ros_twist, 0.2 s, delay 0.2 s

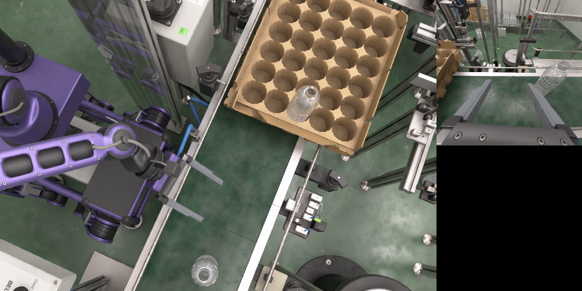R 532 -7 189, 79 -8 -60, -10 -100 0, 80. Camera 578 -57 1048, -8 19 -98, 92 40 0

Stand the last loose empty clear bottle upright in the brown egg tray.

twist: {linear: {x: -0.027, y: -0.212, z: -0.027}, angular: {x: 0.01, y: -0.01, z: -0.29}}
gripper: {position: 0.080}
